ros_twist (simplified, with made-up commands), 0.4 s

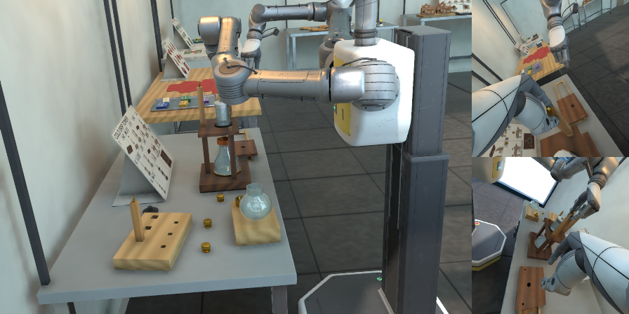R 363 -561 343, 0 0 -100, 45 89 0, 18, tips 15 27 134, 17 75 135, 7 47 80, -11 44 71. L 479 -341 382, -16 -4 -99, -9 100 -3, 6, tips 16 -34 134, 18 -64 135, 7 -48 67, -11 -47 60. Base. Camera 456 1425 727, 1 -94 -35, -100 2 -7

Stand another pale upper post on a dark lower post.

right_twist: {linear: {x: 0.000, y: 0.000, z: 0.000}, angular: {x: 0.00, y: 0.00, z: 0.00}}
right_gripper: {position: 0.018}
right_thumb: {thumb_x: 0.000, thumb_y: 0.000, thumb_z: 0.000}
right_index: {index_x: 0.000, index_y: 0.000, index_z: 0.000}
right_middle: {middle_x: 0.000, middle_y: 0.000, middle_z: 0.000}
right_ring: {ring_x: 0.000, ring_y: 0.000, ring_z: 0.000}
left_twist: {linear: {x: 0.000, y: 0.000, z: -0.024}, angular: {x: 0.00, y: 0.00, z: 0.00}}
left_gripper: {position: 0.000}
left_thumb: {thumb_x: 0.000, thumb_y: 0.000, thumb_z: 0.000}
left_index: {index_x: 0.000, index_y: 0.000, index_z: 0.000}
left_middle: {middle_x: 0.000, middle_y: 0.000, middle_z: 0.000}
left_ring: {ring_x: 0.000, ring_y: 0.000, ring_z: 0.000}
cmd_vel: {linear: {x: 0.000, y: 0.000}, angular: {z: 0.000}}
